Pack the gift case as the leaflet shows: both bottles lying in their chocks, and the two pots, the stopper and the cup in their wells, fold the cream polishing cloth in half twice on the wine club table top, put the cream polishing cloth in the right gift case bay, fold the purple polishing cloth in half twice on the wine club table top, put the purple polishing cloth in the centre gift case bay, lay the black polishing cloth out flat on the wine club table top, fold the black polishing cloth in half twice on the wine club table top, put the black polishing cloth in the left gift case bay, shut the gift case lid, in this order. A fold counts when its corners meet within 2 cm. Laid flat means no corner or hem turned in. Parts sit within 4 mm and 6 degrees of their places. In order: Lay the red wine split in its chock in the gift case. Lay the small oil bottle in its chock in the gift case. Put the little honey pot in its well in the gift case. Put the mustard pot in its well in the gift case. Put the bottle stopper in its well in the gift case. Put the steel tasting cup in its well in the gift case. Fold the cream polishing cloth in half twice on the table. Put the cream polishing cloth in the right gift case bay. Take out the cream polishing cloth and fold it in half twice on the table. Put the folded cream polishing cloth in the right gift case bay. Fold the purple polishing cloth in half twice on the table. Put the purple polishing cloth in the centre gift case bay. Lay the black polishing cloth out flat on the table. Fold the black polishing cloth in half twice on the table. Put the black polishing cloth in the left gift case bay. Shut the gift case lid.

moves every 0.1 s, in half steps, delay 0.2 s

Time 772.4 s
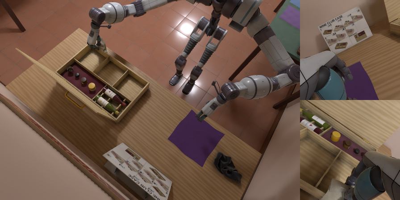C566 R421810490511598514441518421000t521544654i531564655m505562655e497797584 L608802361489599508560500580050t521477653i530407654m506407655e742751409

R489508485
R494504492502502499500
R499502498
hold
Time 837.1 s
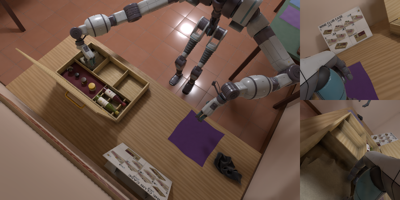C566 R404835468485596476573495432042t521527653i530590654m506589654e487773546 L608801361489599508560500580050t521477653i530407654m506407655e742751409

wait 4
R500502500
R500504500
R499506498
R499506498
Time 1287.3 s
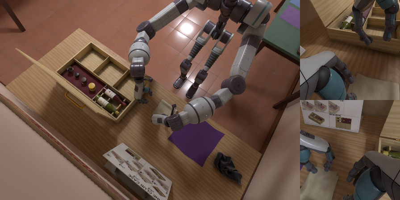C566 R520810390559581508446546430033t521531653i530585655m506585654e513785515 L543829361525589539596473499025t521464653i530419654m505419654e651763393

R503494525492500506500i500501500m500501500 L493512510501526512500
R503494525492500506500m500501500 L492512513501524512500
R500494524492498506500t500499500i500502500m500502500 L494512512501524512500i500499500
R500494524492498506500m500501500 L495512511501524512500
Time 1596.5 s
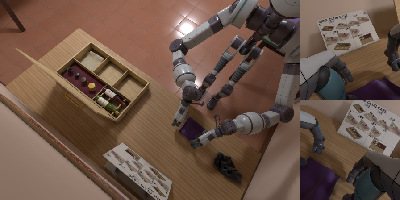C566 R578831354509599494440500420030t521533653i529583655m506583655e578802492 L603833323464593509569519570037t521470653i530414655m505413655e752802365

L517498525497500482500t500501500i500499500m500499500
L517496525497500482500t500504500i500496500m500496500
L518498526497500482500t500501500i500499500m500499500
L518498526497502482500t500504500i500496500m500496500
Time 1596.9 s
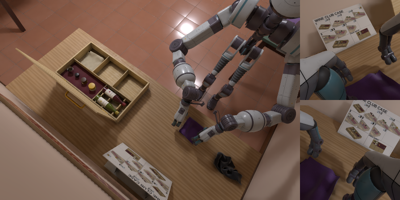C566 R578831354509599494440500420030t521533653i529583655m506583655e578802492 L607832328475597507571513569043t521473653i530411655m505410655e752800364

L518500526497502482500t500501500i500499500m500499500
L517498525499500481500t500504500i500496500m500496500
L516498526499500481500t500501500i500499500m500499500
L516498526497500482500t500504500i500496500m500496500
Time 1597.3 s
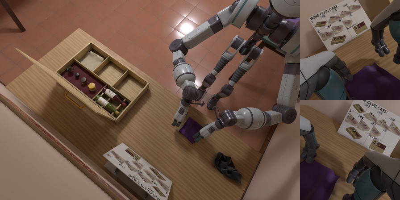C566 R578831354509599494440500420030t521533653i529583655m506583655e578802492 L612832334487599505572506569048t521476653i530408655m505407655e752798362

L516502526499502484500t501501500i500499500m501500500
L514508527498500487500t501505500i500496500m500496500
L513514525500500490500t500507500i500494500m500494500e498496497
L509518520t500510500i500491500m500491500
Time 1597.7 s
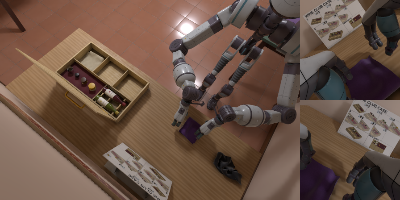C566 R578831354509599494440500420030t521533653i529583655m506583655e578802492 L616832339498600504573498569054t521479653i530405655m506404655e750796361

L506516513500500497500t500511500i500489500m500489500
Lt500512500i500489500m500489500
Lt500512500i500489500m500489500
L500500500t500511500i500490500m500489500
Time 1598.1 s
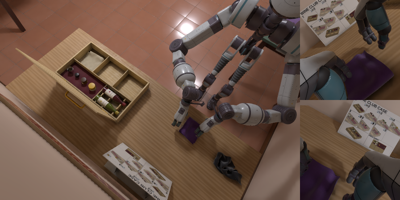C566 R578831354509599494440500420030t521533653i529583655m506583655e578802492 L618835343503600504572495569072t521488653i530396655m506396655e750797361

Lm500493500
hold
hold
hold
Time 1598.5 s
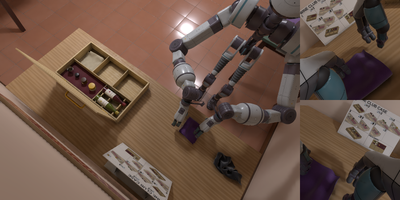C566 R578831354509599494440500420030t521533653i529583655m506583655e578802492 L618836344503600504572495569098t521501653i530383655m506383655e750797362

L500504500
L500508500
L499510498
L499508498
L498504497
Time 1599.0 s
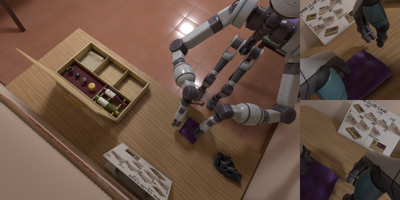C566 R578831354509599494440500420030t521533653i529583655m506583655e578802492 L618837344503600504572495569100t521502653i530382655m506382655e750797362

L498502497
L495500493
L495500493
L494500492
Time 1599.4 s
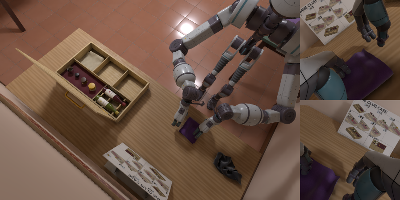C566 R578831354509599494440500420030t521533653i529583655m506583655e578802492 L618838343503600504572495569100t521502653i530382655m506382655e750797362

L494500492
L495500493
L497498495
hold
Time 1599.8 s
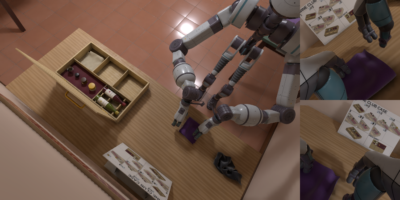C566 R578831354509599494440500420030t521533653i529583655m506583655e578802492 L617838341503600504572495569100t521502653i530382655m506382655e749797362

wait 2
L500502500
L500506500
hold
L498504501
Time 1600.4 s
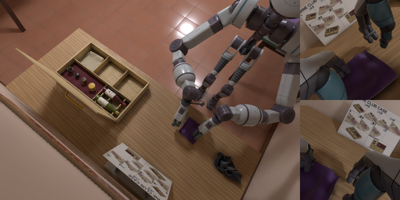C566 R578831354509599494440500420030t521533653i529583655m506583655e578802492 L616838341503600504572495569100t521502653i530382655m506382655e748797362

L497502500
L498502497
L497500495
L495500493
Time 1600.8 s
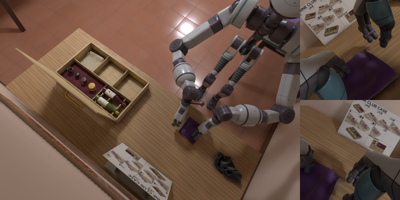C566 R578831354509599494440500420030t521533653i529583655m506583655e578802492 L616839341503600504572495569100t521502653i530382655m506382655e748797362

L495500493
L495500493
hold
hold
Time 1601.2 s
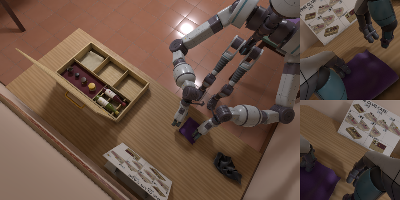C566 R578831354509599494440500420030t521533653i529583655m506583655e578802492 L615839340503600504572495569100t521502653i530382655m506382655e747797362

L500500500
hold
L500498500t500499500
L500492500t500496500i500502500m500501499
L500484500t500499500i500501500m500501500
L502476499t500498500i500501500
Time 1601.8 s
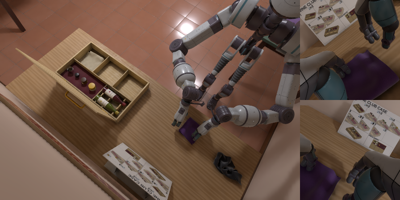C566 R578831354509599494440500420030t521533653i529583655m506583655e578802492 L615838339503600504572495569100t521502653i530382655m506382655e747797362

L500474497t500490501i500507501m500504500
L493478490498498501500t500497500i500502500m500503500
L486488483t500497500i500503500m500505500
L482492478498496501500t500499499i500501499m500505500
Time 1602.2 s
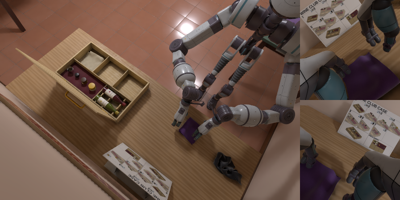C566 R578831354509599494440500420030t521533653i529583655m506583655e578802492 L615834339503600504572495569094t521498654i530385655m506384655e747796361

L481492477498496501500t500496500i500504500m500506500
L480490478498494501500t500497500i500507500m500505500e481488494
L482490478t500495500m500506500
L483490480497496502500t500493500i500507500m500505500
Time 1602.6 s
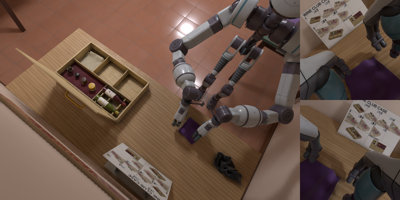C566 R578831354509599494440500420030t521533653i529583655m506583655e578802492 L612832335502600503571497571084t521494653i530389655m506390654e743795361

L484492477497496502500t500490500i500508500m500506500
L484492477497494502500t500490500i500510500m500507500
L483490475t500490500i500510500m500506500
L481492479498496501500t500491500i500505500m500507500
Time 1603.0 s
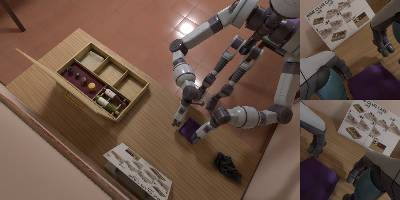C566 R578831354509599494440500420030t521533653i529583655m506583655e578803492 L608830330501600502569498573069t521486653i530398655m506397655e739793360

L482490478498496501500t500492500i500506500m500506500
L486494483498496501500t500498500i500506500m500505500
L491494487t500497500m500505500
L497498495498498501500m500505500
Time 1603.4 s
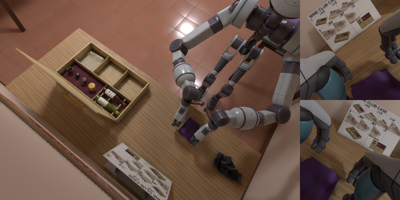C566 R578831354509599494440500420030t521533653i529583655m506583655e578803492 L604828326501600501566499575049t522475654i530407655m506405655e735791360

L499498498t500494499i500504499m500502500
L500500500t500499500i500500499m500501500
Li500499500m500501500
R498500501 Lt500501500i500499500m500502500
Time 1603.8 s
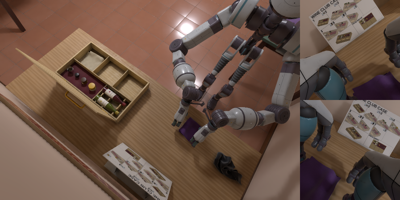C566 R578831354509599494440500420030t521533653i529583655m506583655e578803492 L603827324500600500565500576041t522472653i530412655m506410655e734791360

R497500502 L500502500500502500500t500498499i500501500m500501499
R493500505 L498506501500504500500t500492498i500505499m500502499
R492500506 L497510500502506499500t500498500i500502500m500503500
R490500507 L497510500502508499500t500497500i500502500m500501500
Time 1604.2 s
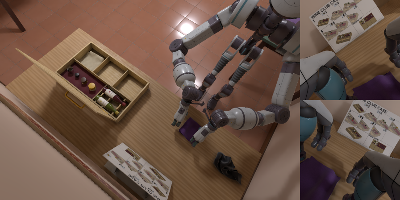C566 R577831355509599494440500420030t521533653i529583655m506583655e578802492 L603827324500600500565500576039t522471653i530413654m506412654e734791360

R489500508 L496510498502508499500t501488497i500508498m500505499
R487500509 L497512500502508499500t500500501i500501500m500501500
R490500510 L497514500503508498500t500499501i500502501m500504501
R490500510 L497514500503508498500t499503502i500500502m500503501
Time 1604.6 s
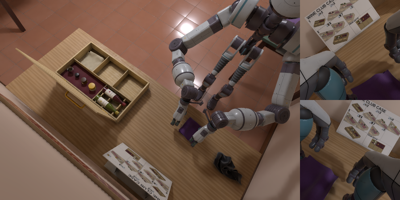C566 R575831356509599494440500420030t521533653i529583655m506583655e577802494 L602829324501600501569499572030t522465652i530417654m506414654e734791360

R489502508e491492509 L496514498502508499500t500498501i500503501m500504501
R490500507 L496512498502508499500t500497500i500505500m500505500
R492500506 L497512500t500494498i500505498m500503499
R495500503 L499512498500504500500t501485496i500511497m500506498
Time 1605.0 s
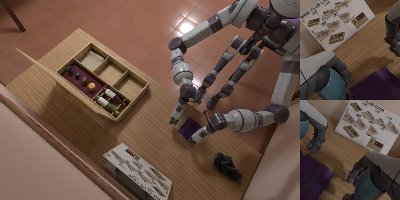C566 R573831358509599494440500420030t521533653i529583655m506583655e576802496 L602832324502600502573497568025t521464653i530419655m506418655e733791360

R497500502 L502514499500502500500t499500500i500501500m500501500
R498498501 L502514499t500496500i500503500m500502500
L502514499t501492498i500505499m500504499
L500514500t500504501i500497501m500500501
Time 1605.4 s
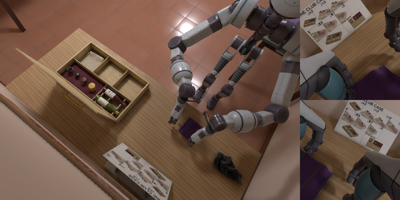C566 R572831359509599494440500420030t521533653i529583655m506583655e575801497 L601835323503600503575496566008t522454651i530428653m506424653e733791360

L500510500e502496499
L500508500m500497501
hold
Li500499500
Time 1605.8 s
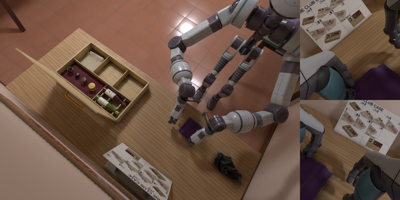C566 R572831359509599494440500420030t521533653i529583655m506583655e575801497 L602838324503600503575496566012t522457652i530426654m506424654e733792361

hold
hold
L500500500
L499504498
L499508498
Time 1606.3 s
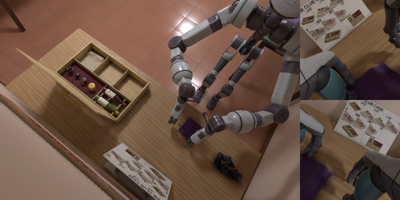C566 R572831359509599494440500420030t521533653i529583655m506583655e575801497 L602838323503600503575496566018t521461653i530423655m506423654e733792360

L499510498
L499508498
L500506500
L500504500
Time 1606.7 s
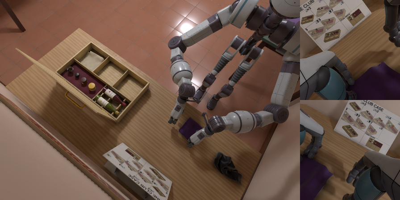C566 R572831359509599494440500420030t521533653i529583655m506583655e575801497 L601839323503600503575496566018t521461653i530423655m506423654e733792361

L500506500t500501500
L500504500
hold
hold
hold
Li500499500
Lt500500501
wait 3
L499504498t500498500i500501500m500501500
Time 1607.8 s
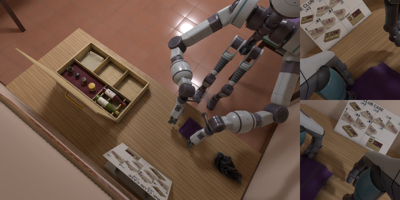C566 R572831359509599494440500420030t521533653i529583655m506583655e575801497 L601840323503600503575496566018t521461654i530423654m506423654e733792361

L496504498t500497500i500504500m500504500
L495504496t500496499m500505500
L497504495t501497499i500502500m500501500
Lt501489497i500504498m500502499
L499504498t502483495i500508497m500503498
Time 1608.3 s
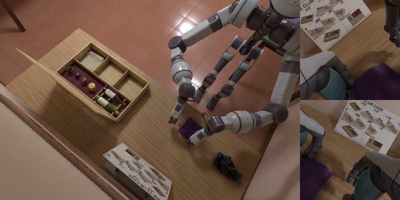C566 R572831359509599494440500420030t521533653i529583655m506583655e575801497 L601840323503600503575496566014t521460654i530425654m506426654e732792361

Lt502478493i500512496m500506498
Lt502483494m500505498
Lt501491497
Lt501495498i499505498
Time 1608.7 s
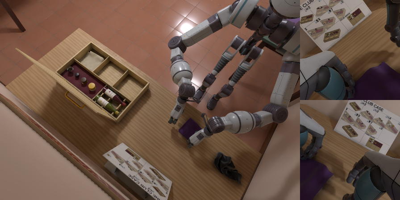C566 R572831359509599494440500420030t521533653i529583655m506583655e575801497 L601840322503600503575496566000t522445650i530432652m506429653e732792361

Lt501498500i499503500m500500501
Lt500501501i499501500m500499501
Lt500504501i500500501m500498501
Lt500504501i500499500m500498501
Lt500504501
